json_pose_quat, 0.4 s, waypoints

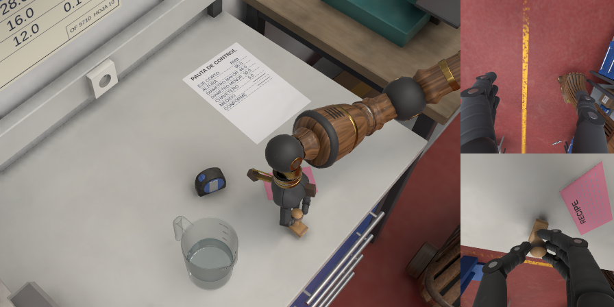R 592 -466 74, -8 16 -98, -93 -36 2, 22, tips 0 -19 145, 23 10 144, 0 20 147, -23 14 146. L 509 688 473, 0 0 -100, 0 -100 0, 126, tips 0 76 145, 23 -74 147, 0 -74 147, -23 -74 147. Camera 1192 -163 1310, -42 -35 -84, -66 75 2
{"right": {"position": [0.592, -0.466, 0.074], "rotation": [0.044, -0.821, 0.563, 0.081], "gripper": 0.022, "thumb": [0.000, -0.019, 0.145], "index": [0.023, 0.010, 0.144], "middle": [0.000, 0.020, 0.147], "ring": [-0.023, 0.014, 0.146]}, "left": {"position": [0.509, 0.688, 0.473], "rotation": [0.000, -1.000, 0.000, 0.000], "gripper": 0.126, "thumb": [0.000, 0.076, 0.145], "index": [0.023, -0.074, 0.147], "middle": [0.000, -0.074, 0.147], "ring": [-0.023, -0.074, 0.147]}}

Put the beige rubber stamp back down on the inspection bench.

{"right": {"position": [0.591, -0.466, 0.074], "gripper": 0.036, "thumb": [0.000, -0.037, 0.149], "index": [0.023, 0.051, 0.148], "middle": [0.000, 0.035, 0.150], "ring": [-0.023, 0.052, 0.149]}}
